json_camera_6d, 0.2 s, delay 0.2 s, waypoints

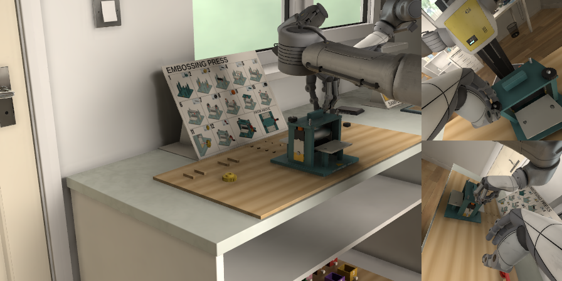R 469 -181 1664, 3 96 28, -97 10 -23, 28, tips 15 29 134, 26 73 135, 7 73 135, -11 43 71. L 314 -96 1558, 4 96 29, -72 -18 67, 9, tips 16 -36 134, 26 -64 136, 6 -59 134, -11 -45 65. Base. Camera 1281, -3 -96 -29
{"right": {"position": [0.469, -0.181, 1.664], "rotation": [0.248, 0.267, -0.931, -0.968, 0.101, -0.229], "gripper": 0.028, "thumb": [0.015, 0.029, 0.134], "index": [0.026, 0.073, 0.135], "middle": [0.007, 0.073, 0.135], "ring": [-0.011, 0.043, 0.071]}, "left": {"position": [0.314, -0.096, 1.558], "rotation": [-0.691, 0.238, -0.682, -0.721, -0.176, 0.670], "gripper": 0.009, "thumb": [0.016, -0.036, 0.134], "index": [0.026, -0.064, 0.136], "middle": [0.006, -0.059, 0.134], "ring": [-0.011, -0.045, 0.065]}, "base": [0.000, 0.000, 0.000]}

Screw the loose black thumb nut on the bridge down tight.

{"right": {"position": [0.468, -0.180, 1.664], "rotation": [0.253, 0.264, -0.931, -0.967, 0.105, -0.233], "gripper": 0.028, "thumb": [0.015, 0.029, 0.134], "index": [0.026, 0.073, 0.135], "middle": [0.007, 0.073, 0.135], "ring": [-0.011, 0.043, 0.071]}, "left": {"position": [0.312, -0.094, 1.557], "rotation": [-0.716, 0.223, -0.661, -0.697, -0.181, 0.694], "gripper": 0.008, "thumb": [0.016, -0.037, 0.134], "index": [0.026, -0.063, 0.136], "middle": [0.007, -0.061, 0.134], "ring": [-0.011, -0.045, 0.063]}, "base": [0.000, 0.000, 0.000]}
